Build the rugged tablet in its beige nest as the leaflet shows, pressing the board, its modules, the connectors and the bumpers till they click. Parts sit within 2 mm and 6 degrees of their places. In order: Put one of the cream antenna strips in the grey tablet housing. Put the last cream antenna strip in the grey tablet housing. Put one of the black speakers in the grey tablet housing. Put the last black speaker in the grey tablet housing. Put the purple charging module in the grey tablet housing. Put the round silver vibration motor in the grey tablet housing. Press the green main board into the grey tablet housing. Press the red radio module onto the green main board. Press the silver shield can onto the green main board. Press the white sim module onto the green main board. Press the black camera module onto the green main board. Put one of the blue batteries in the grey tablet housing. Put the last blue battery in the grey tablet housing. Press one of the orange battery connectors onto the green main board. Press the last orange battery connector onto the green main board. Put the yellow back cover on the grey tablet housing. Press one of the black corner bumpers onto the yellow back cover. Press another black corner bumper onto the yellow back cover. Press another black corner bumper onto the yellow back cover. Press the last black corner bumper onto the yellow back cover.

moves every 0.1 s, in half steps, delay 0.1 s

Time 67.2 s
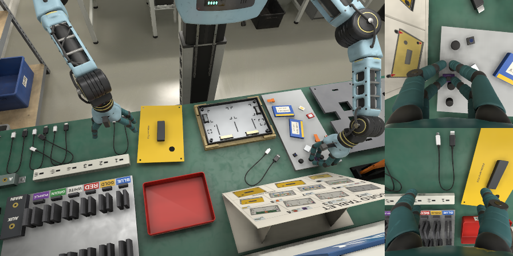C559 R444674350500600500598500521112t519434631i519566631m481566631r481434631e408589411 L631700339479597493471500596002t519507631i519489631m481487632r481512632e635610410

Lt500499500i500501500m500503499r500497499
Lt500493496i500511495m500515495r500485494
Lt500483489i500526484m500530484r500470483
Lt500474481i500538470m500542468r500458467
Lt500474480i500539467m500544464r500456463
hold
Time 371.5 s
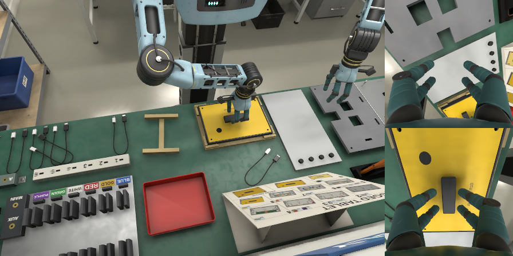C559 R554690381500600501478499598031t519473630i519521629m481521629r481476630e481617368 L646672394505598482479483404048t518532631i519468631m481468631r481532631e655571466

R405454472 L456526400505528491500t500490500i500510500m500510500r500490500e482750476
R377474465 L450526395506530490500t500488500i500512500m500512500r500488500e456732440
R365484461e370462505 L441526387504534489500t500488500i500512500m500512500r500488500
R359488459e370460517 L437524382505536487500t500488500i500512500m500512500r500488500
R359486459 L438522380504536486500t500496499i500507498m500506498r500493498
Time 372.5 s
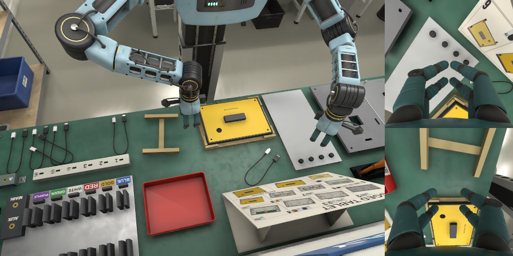C559 R504679366501600501478499598042t519470631i519529631m481529631r481471631e434602375 L625683348511599487436497423003t518511630i519491630m481491630r481509630e638628432

R363482461 L466544431499522490500t500496499i500506498m500506498r500494498
R363482461 L479552460497514494500t500491496i500514493m500515492r500484492
R365484461 L492548482t500484491i500523485m500525484r500475484
R364484460 L499534495t500504502i500494503m500496502r500504502
R365486461 Lt500504503m500495503r500506503
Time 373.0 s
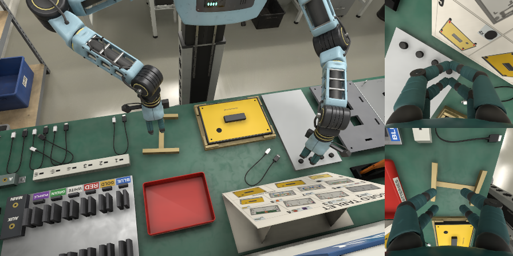C559 R475676357501600501478499598042t519470631i519529631m481529631r481471631e416594394 L619692336514598486426501432000t519507628i519496628m481495628r481505628e628630419

R371490464
R381492465 Lr500503501
R401494472
R420496479 Lm500499500
R452496488
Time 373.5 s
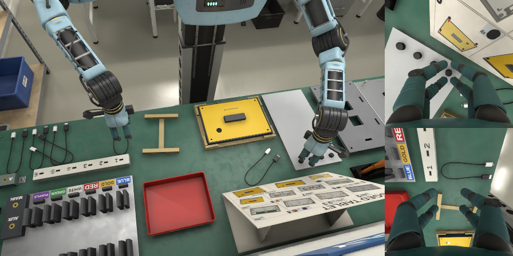C559 R450674349501600502478499598042t519470631i519529631m481529631r481471631e409590406 L619693336515598485426500432005t519511631i519490631m481490631r481510631e627630419

R477498496
hold
hold
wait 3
R503498502 L503498502
hold
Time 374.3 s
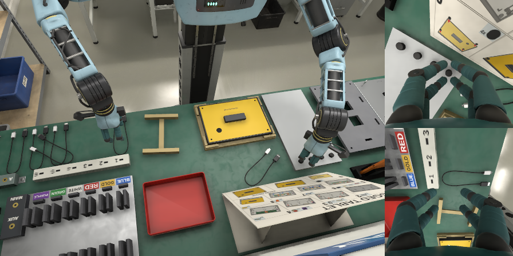C559 R445674348500600501478499598042t519470631i519529631m481529631r481471631e408590408 L620693336515598484426500432005t519511631i519490631m481489631r481510631e627630419

R503498502
L503500502
hold
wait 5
L499514502
L500528500
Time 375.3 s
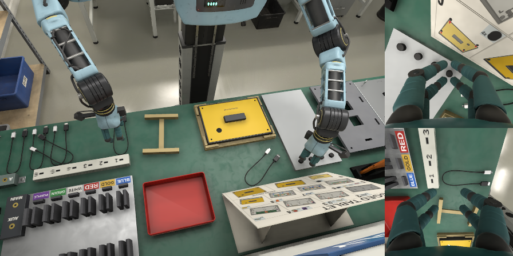C559 R446674348500600501478499598042t519470631i519529631m481529631r481471631e409590408 L620694335515598484426500432005t519511631i519490631m481489631r481510631e628630419

L500534500
L502532501
L501524503
L501518503
L501510503
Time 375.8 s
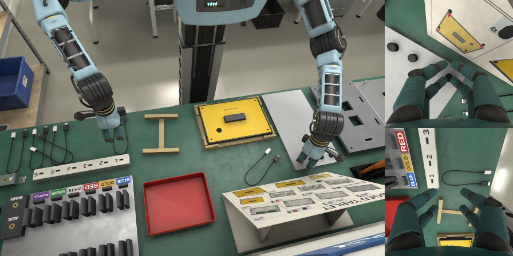C559 R446674348500600501478499598042t519470631i519529631m481529631r481471631e409590408 L620699335515598485426500432005t519511631i519490631m481489631r481510631e625631418

hold
Lr500501501
Lt500494500i500504500m500505500r500497501
hold
Lt500494499i500504500r500496500
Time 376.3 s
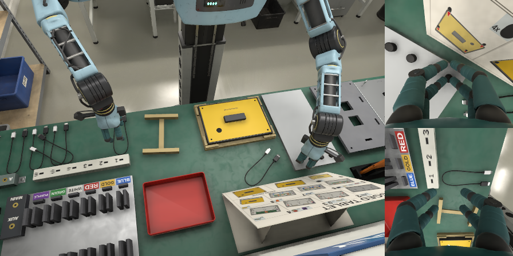C559 R445674348500600501478499598042t519470631i519529631m481529631r481471631e409590408 L620700335514598484426500433001t519508632i519491631m481489631r481509631e625631418

Li500504500m500506499r500495500
Lt500491496i500512495m500513494r500488495
Lt500481489i500527483m500529482r500473483
Lt500472480i500539468m500541467r500460468
Lt500470478i500541463m500542464r500459464
Lm500542463
Lt500472479
hold
L502504504
L502498504
L502484504
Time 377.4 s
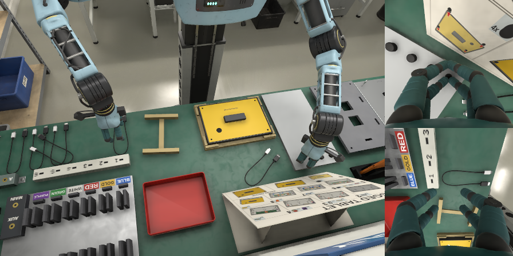C559 R445674348500600501478499598042t519470631i519529631m481529631r481471631e409590408 L620700335514598485426500433000t519503630i519494631m481492631r481507631e625631418

L502468504
R502498504 L501456503
L501456503
L501466503
L502480501
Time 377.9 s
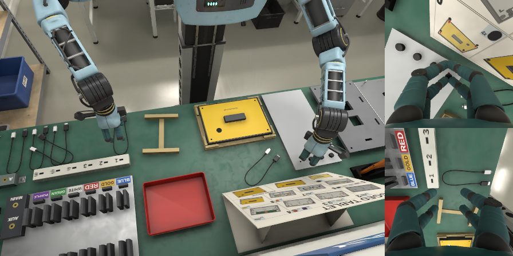C559 R446674348500600501478499598042t519470631i519529631m481529631r481471631e409590408 L620694335515598484426500432000t519503630i519494631m481492631r481507631e628630419

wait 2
L501498503
hold
L501496503
L500484504e496504500
L495470504e502498501
